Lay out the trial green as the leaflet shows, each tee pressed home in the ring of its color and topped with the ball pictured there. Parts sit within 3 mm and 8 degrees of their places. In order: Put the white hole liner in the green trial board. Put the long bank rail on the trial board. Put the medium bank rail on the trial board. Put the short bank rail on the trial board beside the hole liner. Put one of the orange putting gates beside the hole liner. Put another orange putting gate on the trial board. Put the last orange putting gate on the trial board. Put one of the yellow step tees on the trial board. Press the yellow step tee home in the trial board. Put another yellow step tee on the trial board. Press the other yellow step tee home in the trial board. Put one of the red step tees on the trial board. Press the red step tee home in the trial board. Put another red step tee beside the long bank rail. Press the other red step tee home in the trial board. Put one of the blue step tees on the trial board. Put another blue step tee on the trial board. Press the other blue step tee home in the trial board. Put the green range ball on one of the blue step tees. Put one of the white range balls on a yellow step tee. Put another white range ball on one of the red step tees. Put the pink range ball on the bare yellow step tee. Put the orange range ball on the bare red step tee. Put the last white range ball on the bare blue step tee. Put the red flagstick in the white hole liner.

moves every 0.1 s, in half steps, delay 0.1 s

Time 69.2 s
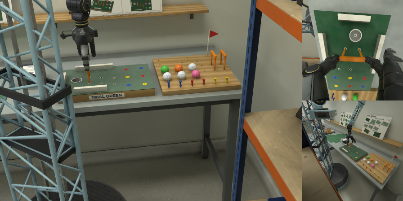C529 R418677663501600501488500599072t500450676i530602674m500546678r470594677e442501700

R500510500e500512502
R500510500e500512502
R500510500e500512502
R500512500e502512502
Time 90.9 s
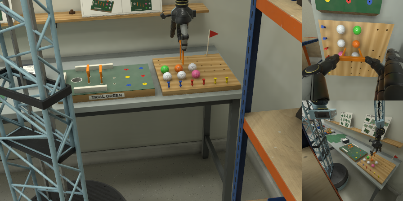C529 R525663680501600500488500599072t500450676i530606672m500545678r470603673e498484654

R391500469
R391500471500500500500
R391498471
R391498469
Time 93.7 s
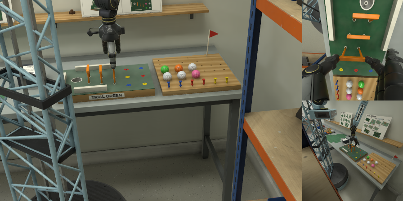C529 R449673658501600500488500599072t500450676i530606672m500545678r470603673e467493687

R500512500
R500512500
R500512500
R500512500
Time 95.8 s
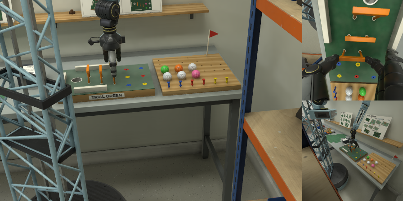C529 R449683658501600500488500599075t500449676i530605672m500547678r470603673e468504689

Rt500499500r500500501
R502498500t500499500m500501500r500498501
R502490500t500496500i500503498m500505500r500501500
R506480498t500492500i500508494m500510500r500510494
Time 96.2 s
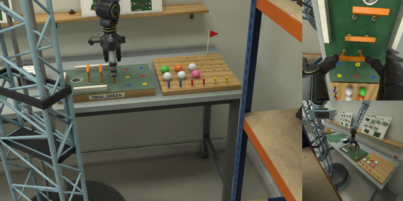C529 R449683658501600500488500599077t500447676i530605672m500548678r470602674e468504689

R530474497t500491500i500510493m500510500r500514490
R556472496t500495500i500515488m500506500r500514489
R570480494i500514489r500508494
R572488494500504500500i500509493r500507494
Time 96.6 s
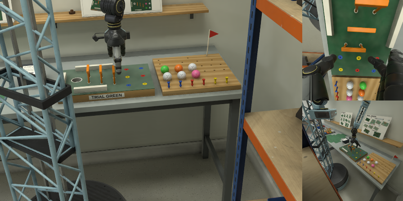C529 R457677657501600500488500599094t500440676i530614666m500557678r470613667e472498685

R566494496502514500500
R566496498502522500500i500505496r500505496
R582500494502528500500i500505496
R598502493504528500500t500502500m500498500r500510491
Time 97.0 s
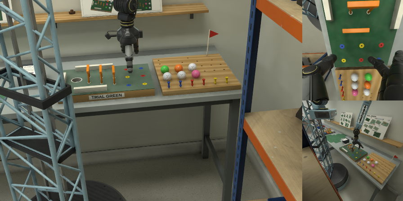C529 R474676657501600501502499600094t500440676i530622659m500557678r470618663e486493672

R608502491504526498500t500505500m500494500
R610504493502524498500t500508500m500491500
R610504495502522500500t500511500m500489500
R610504495502520500500t500509500m500489500
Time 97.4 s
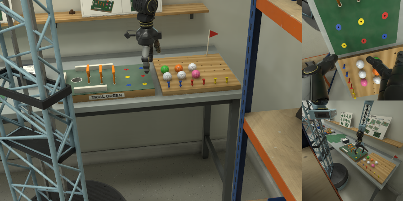C529 R496677655502600502519497598079t500447676i530625657m500549678r470620661e499492657

R612504491502520498500t500510500m500489500r500505496
R610504491502522498500t500510500m500489500
R610504495502522498500t500512500m500488500
R610504495504520500500t500512500m500488500
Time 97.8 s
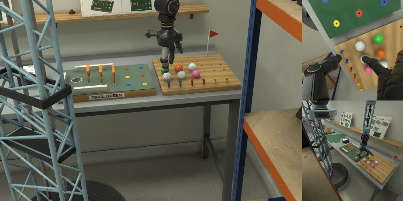C529 R517678654503600503532496595058t500457676i530625657m500538678r470622659e507493647

R610502495504520500500t500512500m500488500
R610502493502520498500t500512500m500495500
R608502495502522498500t500507500m500495500
R608504495502522498500t500505500m500496500
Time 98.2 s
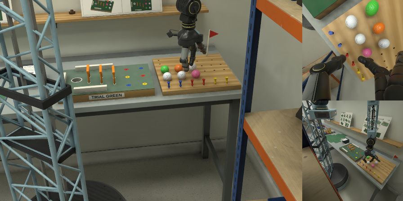C529 R542679653503600504548495588031t500471676i530625657m500526678r470623658e515498634

R610506493504526498500t500503499m500495499
R604508493504528498500t500511497i500496503m500484495r500499501
R582508494504528498500t500502500i500500499m500499500r500502498
R564506498502522498500t500506499i500498502m500493498r500500499e506526496
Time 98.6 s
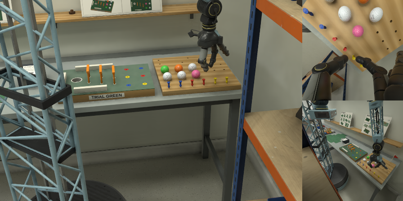C529 R562680652504600505562493578016t500477675i530622659m500516676r470623659e519503628

R562510496502514498500t500497501i500503498m500507502r500502498e506532498
R570516496t500498501m500506502r500504496e510542488
R568528492r500505496
R556536496m500503501r500505496
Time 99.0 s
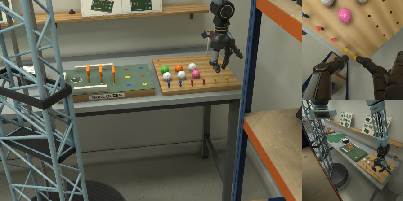C529 R577684651505600506569492572022t500476676i530625657m500522678r470622659e521514625

R530536499r500503497
R510528500
R500514500
Rr500503497
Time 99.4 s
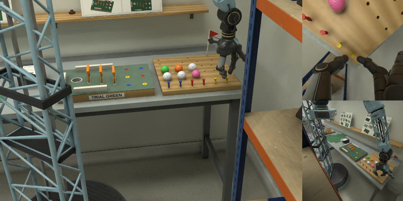C529 R581690651505600506568492572023t500476676i530625657m500522678r470622659e522522624

hold
hold
hold
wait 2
R500508500
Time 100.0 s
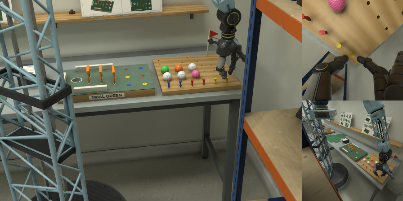C529 R581690651506600506568492572023t500476676i530625657m500522678r470622659e522521624

R500516500
R498526500
R498530500t500502500m500498500r500502498
R498528500t500505500m500495500
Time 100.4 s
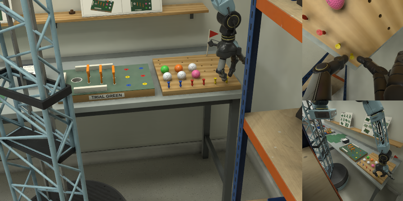C529 R581694651506600506568492572023t500476676i530625657m500522678r470622659e522524625

R500516500m500495500
R498508500t500505500m500495500r500503497
Rt500505500m500495500
Rt500505500m500495500
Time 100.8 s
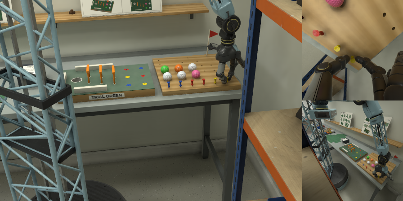C529 R581697651506600506568492572013t500481676i530625657m500517678r470621660e522528625

R500500500t500505500m500495500
Rt500505500m500495500
Rt500501500m500498499
Rt500503499i500499501m500494497r500503498
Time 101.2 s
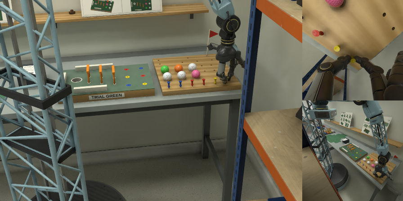C529 R581697651506600506568492572005t500485676i530625657m500513679r470621660e522528625

Rt500506497i500495504m500489495r500499501
Rt500508496i500491508m500486494r500494505
Rr500492506
R500498500t500508497i500492506r500491507
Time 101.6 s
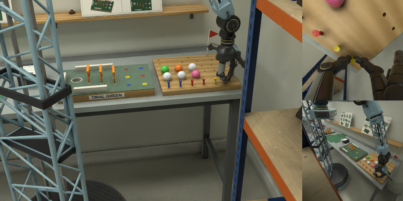C529 R581697651506600506568492572003t500486675i530618663m500512678r470617664e522528625

R500488500i500492506r500493505
R498476500i500492506r500492505
R496456500i500492505
R490442500i500496503r500494504
